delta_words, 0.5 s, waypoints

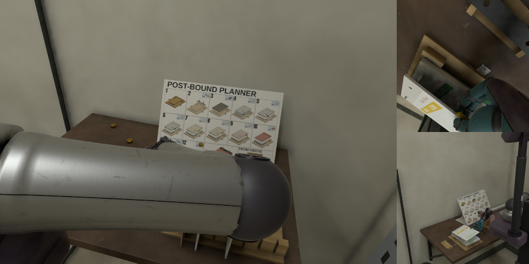R -250 499 549, -97 -1 22, -2 100 -6, 0, tips 15 39 124, 24 53 125, 7 52 125, -10 43 56, -22 42 51. Base. Camera 592, 4 53 84, 100 -7 0

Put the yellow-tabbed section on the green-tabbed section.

R left 1 down 7 near 1 cw 1t502524489i498491497m499490495r500500500l501499501 B500500500
